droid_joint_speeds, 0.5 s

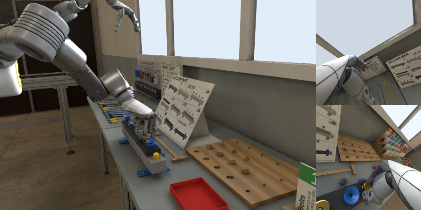R joints 36 93 -73 130 34 -78 128, 475 -526 93, 0 -1 -100, 47 -88 1, 12, tips 15 31 134, 17 69 136, 7 49 68, -11 46 60. L joints 111 37 -67 70 -102 89 -124, 674 -30 506, 0 0 -100, -100 0 0, 104, tips 9 10 133, 25 -112 135, 6 -113 135, -11 -113 131. Torso joints 759. Camera 85 -1242 415, 51 82 -24, 84 -54 -5

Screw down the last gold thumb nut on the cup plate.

[0.00, 0.01, 0.00, 0.00, 0.00, 0.01, 0.00, 0.80, -0.004, -0.035, 0.006, -0.003, 0.035, 0.006, 0.000, 0.001, 0.004, 0.000, -0.002, 0.004, 0.00, 0.00, 0.00, 0.00, 0.00, 0.00, 0.00, 0.00, 0.000, 0.000, 0.000, 0.000, 0.000, 0.000, 0.000, 0.000, 0.000, 0.000, 0.000, 0.000, 0.000]
